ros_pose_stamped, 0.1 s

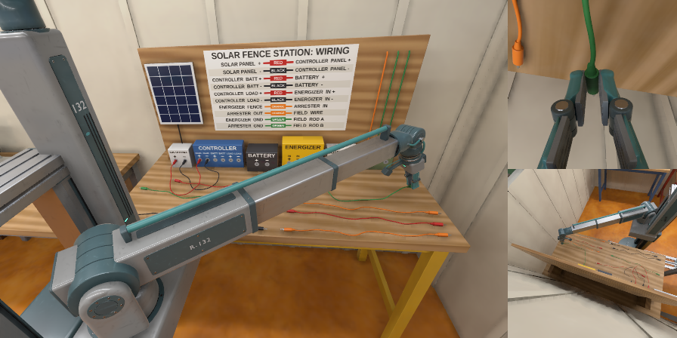R 884 561 81, 35 12 -93, -33 95 0, 11. Base. Camera 401 -263 673, -13 83 -54, 99 12 -5
pose: {position: {x: 0.8840, y: 0.5609, z: 0.0811}, orientation: {x: -0.163, y: 0.968, z: 0.030, w: 0.187}}
gripper: {position: 0.0114}
base: {forward: 0.0000, left: 0.0000, turn_left: 0.000}

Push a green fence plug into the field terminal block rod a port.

pose: {position: {x: 0.8718, y: 0.5860, z: 0.0841}, orientation: {x: -0.271, y: 0.944, z: 0.051, w: 0.183}}
gripper: {position: 0.0000}
